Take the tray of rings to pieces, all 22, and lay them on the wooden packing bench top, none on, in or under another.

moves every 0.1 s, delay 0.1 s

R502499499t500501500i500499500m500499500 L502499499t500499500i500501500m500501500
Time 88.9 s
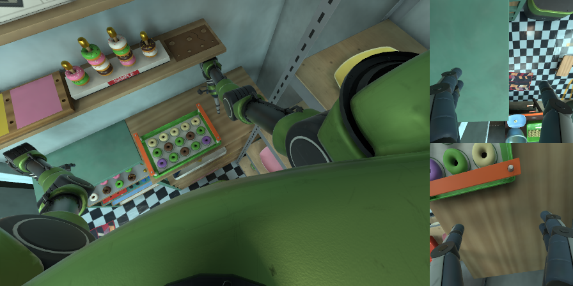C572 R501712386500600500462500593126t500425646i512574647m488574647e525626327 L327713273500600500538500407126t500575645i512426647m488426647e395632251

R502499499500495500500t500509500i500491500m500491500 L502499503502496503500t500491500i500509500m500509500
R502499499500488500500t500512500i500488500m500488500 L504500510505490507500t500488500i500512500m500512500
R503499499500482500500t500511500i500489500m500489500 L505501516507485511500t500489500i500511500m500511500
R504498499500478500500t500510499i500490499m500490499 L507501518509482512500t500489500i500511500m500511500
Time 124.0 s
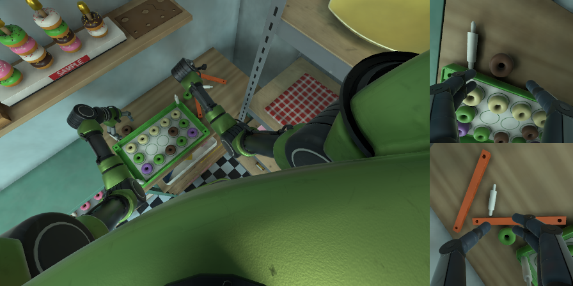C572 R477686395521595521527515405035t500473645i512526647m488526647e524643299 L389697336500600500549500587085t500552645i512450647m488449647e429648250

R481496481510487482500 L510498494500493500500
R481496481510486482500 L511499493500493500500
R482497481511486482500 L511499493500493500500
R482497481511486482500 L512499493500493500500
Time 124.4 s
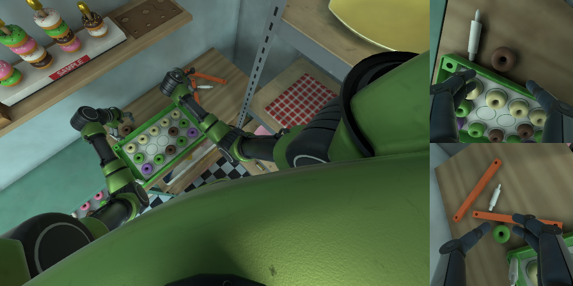C572 R471684390536586536545518412035t500473645i512526647m488526647e521644294 L392696335500600500541500591085t500552645i512450647m488449647e432649247

R482497482511486483500 L512499493500493500500
R482497482511486483500 L512499493501493500500
R482497482512486483500 L512499493500493500500
R483498481512486484500 L512499493500493500500
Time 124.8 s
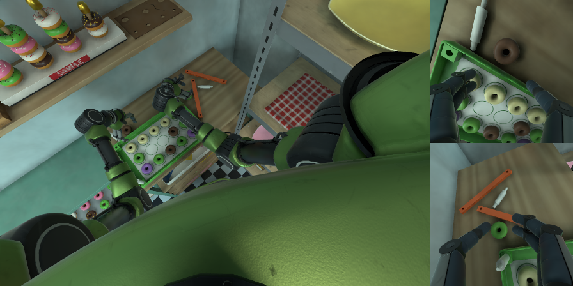C572 R465683384545572553562518423035t500473645i512526647m488526647e520645289 L396696333500600500534500594085t500552645i512450647m488449647e435651243

R483497482512485484500 L512499494500493500500
R483497482512485484500 L512500493500493500500
R484497482513485484500 L512499493500493501500
R484498482513485485500 L512499493500493500500
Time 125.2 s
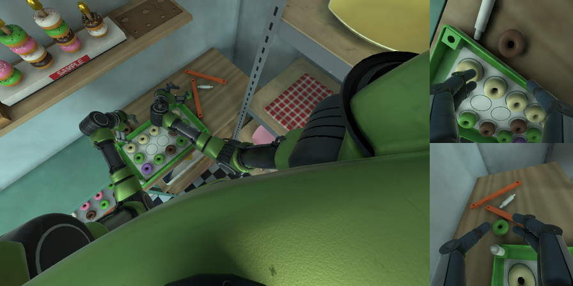C571 R459682379547555570577514437035t500473645i512526647m488526647e520647284 L399696331500600500526500597085t500552645i512450647m488449647e438652240

R485498482513485485500 L512499493500493500500
R484498483513485485500 L512499493500493500500
R485499483514485485500 L512499493500493500500
R485500484514485486500 L512499494500493500500
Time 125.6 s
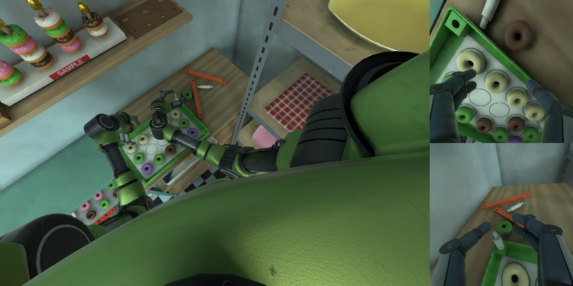C571 R454681374541535584588508453035t500473645i512526647m488526647e522648280 L403696329500600500518500598085t500552645i512450647m488449647e441652236

R487510485512487488500 L512499493500493500500
R489521487510489490500 L512499493500493500500
R493536491506493494500 L512499494500493500500
R497542495503496497500 L511500494500494500500
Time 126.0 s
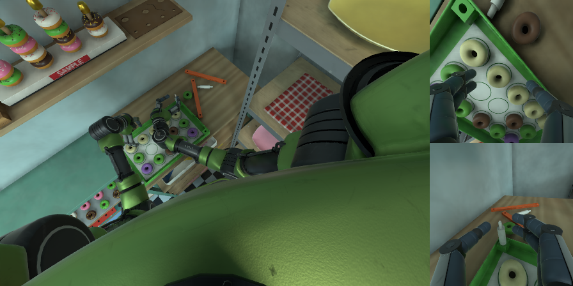C571 R449684369532518593594501467035t500473645i512526647m488526647e523649278 L407696327500600500510500599085t500552645i512450647m488449647e443653233

R500533498
R501518499
hold
hold
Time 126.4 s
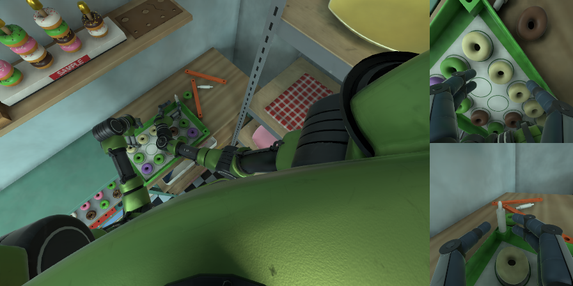C571 R448695369530516594595500469035t500473645i512526647m488526647e519647279 L409696326500600500506500600085t500552645i512450647m488449647e445653231

hold
R504502510t500503501i500495500m500496500 L502510498500499501500t500495500i500504500m500504500
R507504520t500504501i500494500m500495500 L502521498t500487500i500511500m500512500
R509505525t500504500m500495500 L502528498i500511500
R509505522t500506500i500494500m500495500 L501525499t500488500i500512500m500512500
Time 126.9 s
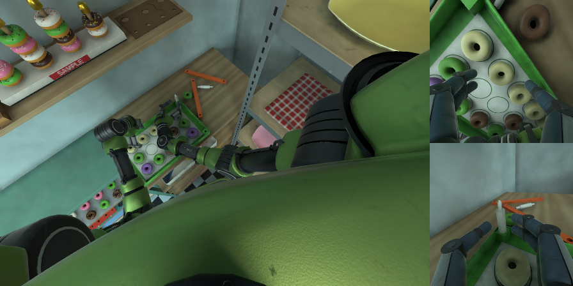C571 R449695371531516594595500469031t500475646i512523647m488523647e518647281 L409699325500600500505500600077t500547645i512453647m488453647e445653230

R507504515t500506500i500494500m500495500 L501517500t500489500i500512500m500512500
R504502508t500505500i500494500m500495500 L501509500t500496500i500503500m500503500
Rt500505500i500494500m500495500 L501504499t500487497i500510498m500510498
Rt500506500i500494500m500495500 L501501499t500477493i500518496m500518496
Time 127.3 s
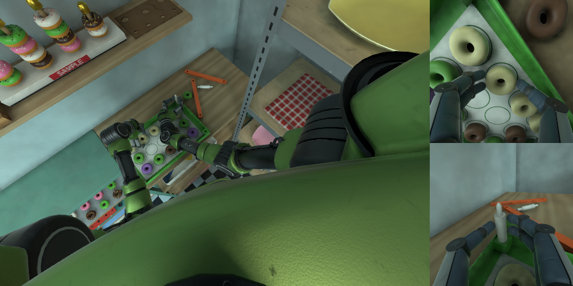C572 R451697377531516594595500469018t500482646i512517647m488517647e517646283 L409706325500600500505500600051t500534645i512466647m488466647e445653229

Rt500501500i500494500m500495500 Lt500475492i500519495m500520495
R501499500t500506497i500495497m500496498 Lt500479494i500518496
Rt500516492i500487494m500488495 Lt500481495i500516496m500517496
Rt500526486i500480490m500481491 Lt500483496i500515497m500516497
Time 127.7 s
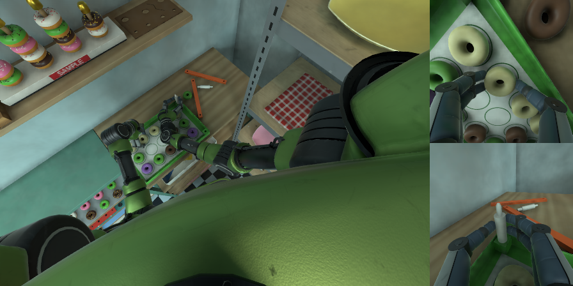C571 R451697378530516594595500469014t500483646i512514648m488515647e517646284 L409706325500600500505500600045t500530644i512468646m488468646e445653229

Rt500527485i500478489m500479490 Lt500484496i500513497m500515497
Rt500526486 Lt500485497i500513498m500514498
L501502499t500486497i500512498m500513498
R501498498i500479490 L501506498
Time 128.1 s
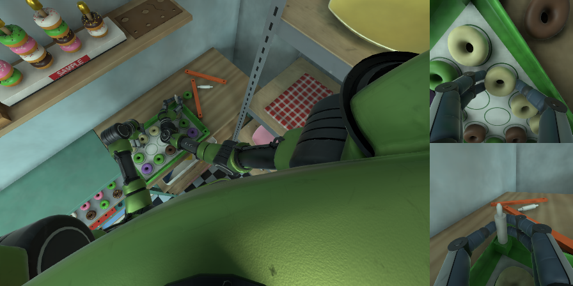C572 R451697378531516594595500469010t500486644i512513646m488514646e517646284 L409706325500600500505500600045t500530644i512468646m488468646e445653229

R501495498 L502508498t500487497i500511498m500512498
R501489498 L502508498
R500481498 Li500510498
R500477499499501502500 Lm500511498
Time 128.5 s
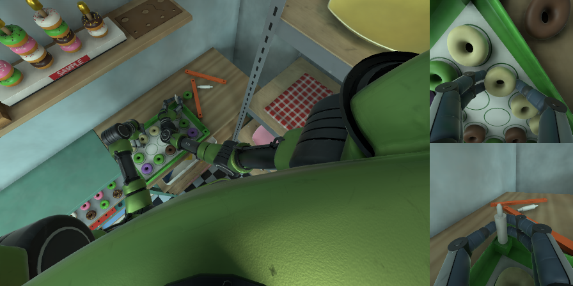C571 R451696378531516594595500469010t500486644i512513646m488514646e517646284 L409707325499600500505500600045t500530644i512468646m488468646e445653229

R499475503497504505500
R499476508493507510500
R498480513491510515500 L501506498
R498488516489512517500 L501504498t500486497i500512498m500513498
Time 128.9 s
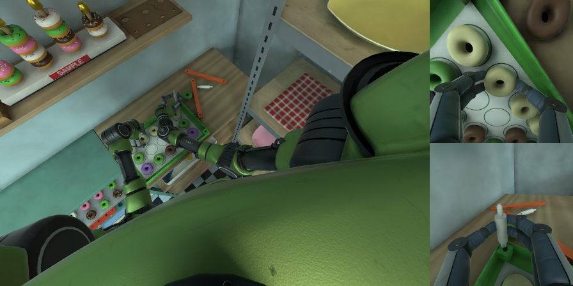C571 R451689379533521592594503466010t500486644i512513646m488514646e520647283 L409707326499600500505500600045t500530644i512468646m488468646e445653230

R498496517488512518500 L501497498t500485497i500513498m500514498
R498501516488512517500 L501486498
R499502514488512518500 L495474502
R499501512488512518500 L484463510t500485497i500512498m500513498
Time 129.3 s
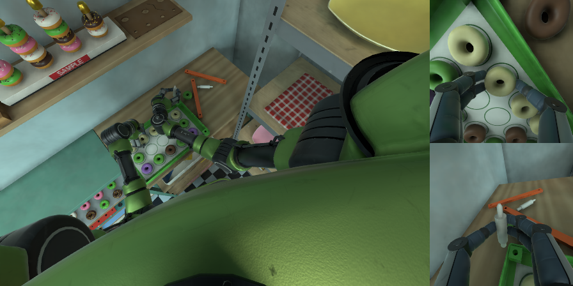C571 R450687384539539583587516452010t500486644i512513646m488514646e516645286 L409706325500600500505500600045t500530645i512468646m488468646e445653229

R501501510488512518500 L469465519t500487497i500511498m500512498
R500501510488512517500 L455477527i500510498
R500502510488512517500 L452489529t500489497m500511498
R500502511488512517500t500524488m500479490 L459497525t500489498i500509499
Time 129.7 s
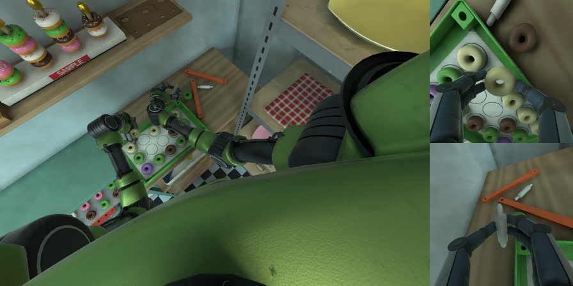C571 R450688387540558571575525438010t500486644i512513646m488514646e512642291 L401696330500600500505500600046t500530645i512468646m488468646e441652237

R500502510488512518500 L469499518m500510498
R501501510488512518500 L477499514
R501501509488512518500 L480498512t500489498
R501501509488512518500 L480498512t500490498
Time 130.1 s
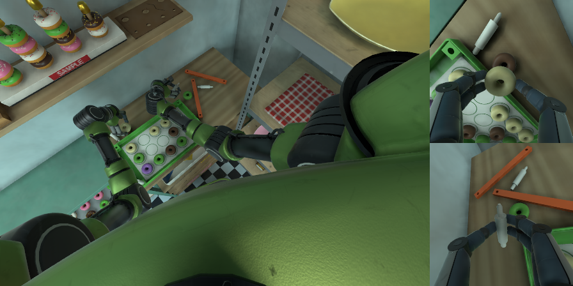C572 R450689390535574557560529425010t500486644i512513646m488514646e510639295 L389695337500600500505500600046t500531645i512468647m488468646e434650246

R501501510488513517500 L480499512i500508498m500509498
R501502511488512517500 L479499513
R501502511488512517500 L480500513t500491498
R502503510488512518500 L480501512
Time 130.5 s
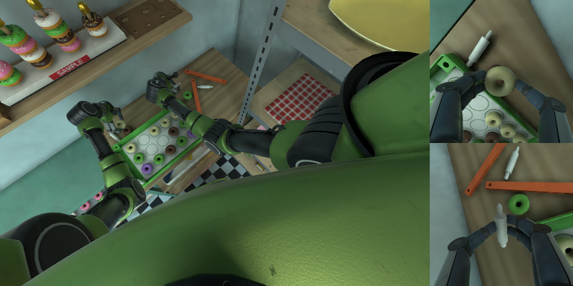C572 R449690394526587541543528414010t500486644i512513646m488514646e508636300 L382695342500600500505500600046t500531645i512468646m488468646e429647252

R502502511488512518500 L482505510
R502502511488512518500 L484509509t500490498
R501503512488512518500 L488514507
R501504512488512518500 L493517505
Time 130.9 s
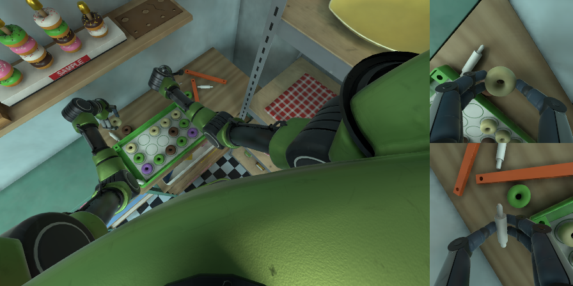C572 R449692397512596526525522406010t500486644i512513646m488514646e509634305 L375697345500600500505500600046t500531645i512468646m488468646e424644257

R502507512488512517500 L497517502
R502509513488512517500 L499516501
R502516513488512518500 L500513500
R502524512488512518500 L501512499
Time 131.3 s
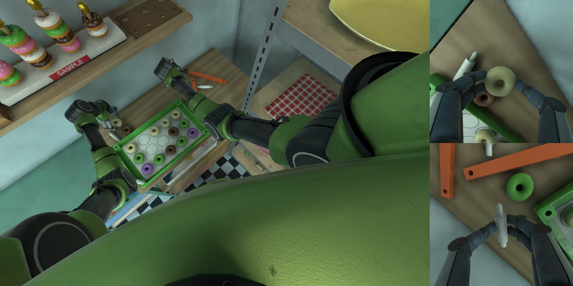C572 R449694401495599511508512401010t500486644i512513646m488514646e510630312 L373703347500600500505500600046t500531645i512468646m488468646e423643258

R502530508490510515500 L501510499
R502531505 L501508499
R502525501498503504500 L501505499
R502514499 L501503499
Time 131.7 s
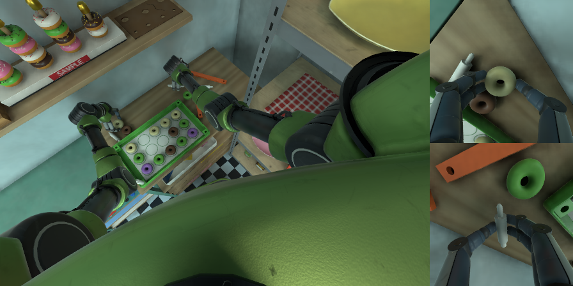C572 R448704404479598501496500400010t500486644i512513646m488514646e510625319 L373707347500600500505500600046t500531645i512468646m488468646e423643259

hold
R501500498
hold
hold
